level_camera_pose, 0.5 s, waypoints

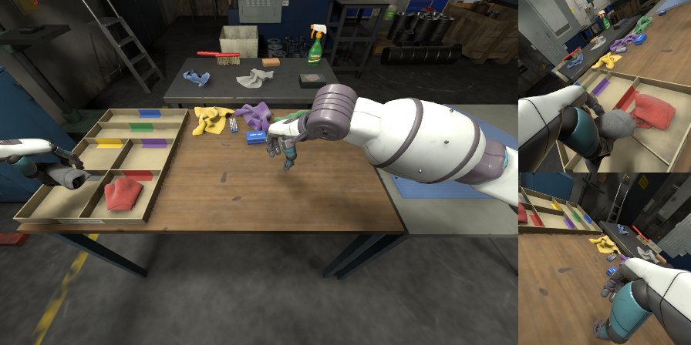R 66 443 424, 0 100 0, -50 0 87, 48, tips 21 24 153, 30 92 154, 6 92 155. L -615 473 379, 1 100 -1, -42 0 -91, 28, tips 22 -41 154, 30 -108 155, 5 -72 157. Base. Head 0 50. Camera 1406, 0 77 64, 100 0 0
R516611356500600500450500587048t500500500i500500500m500500500 L346618345501600499458500409028t500500500i500500500m500500500 B500500500 E500500

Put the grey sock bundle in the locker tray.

Rt500501500i500499500 L335622343500600500486500401013t500494499m501507497 E499500
